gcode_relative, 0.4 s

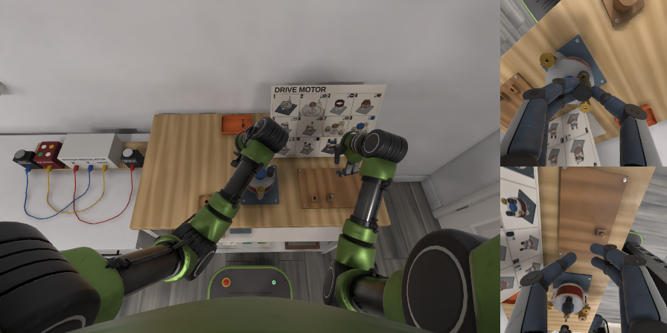R 477 -304 1042, 0 1 -100, -96 -27 0, 20, tips 0 -19 145, 12 18 146, -12 18 147. L 488 2 1025, -4 -1 -100, 61 79 -3, 16, tips 0 18 144, 12 -15 145, -12 -16 146. Base. Head 0 62. Camera 98 -2 1755, 47 0 -88, 0 -100 0

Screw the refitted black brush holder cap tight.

T1 G91 G1 X0.2 Y-4.4 Z0.2 A-0.1 B0.0 C-1.4 S20.0
T2 G91 G1 X0.0 Y-0.1 Z-3.1 A0.0 B0.0 C0.0 S0.8
